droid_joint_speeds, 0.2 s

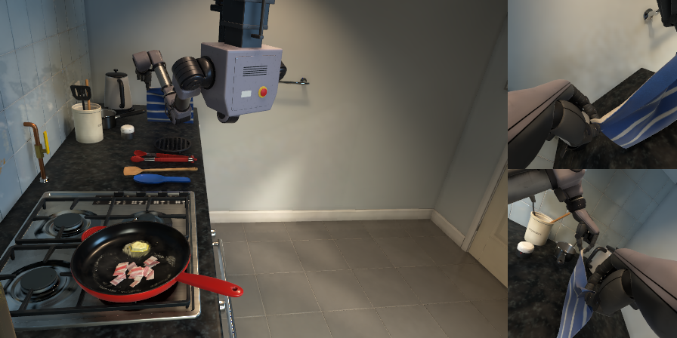R joints 33 -13 120 29 -109 -21, 537 -86 219, 14 28 -95, 67 68 30, 0, tips 15 40 122, 21 53 123, 5 45 63, -12 43 56, -28 40 51. L joints 39 -17 100 6 -93 -23, 633 98 201, 21 -12 -97, -83 50 -24, 0, tips 15 -40 123, 21 -54 124, 5 -45 63, -12 -43 56, -28 -40 51. Torso joints 656. Base. Camera -1137 962 695, 65 -63 -43, -66 -75 10

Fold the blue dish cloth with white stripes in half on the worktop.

[0.07, 0.13, -0.05, 0.18, 0.14, 0.07, 1.00, 0.000, 0.000, 0.000, 0.000, 0.000, 0.000, 0.000, 0.000, 0.000, 0.000, 0.000, 0.000, 0.000, 0.000, 0.000, 0.05, -0.01, -0.03, -0.02, 0.08, 0.05, 1.00, 0.000, 0.000, 0.000, 0.000, 0.000, 0.000, 0.000, 0.000, 0.000, 0.000, 0.000, 0.000, 0.000, 0.000, 0.000, 0.000, 0.000, 0.000, 0.00]
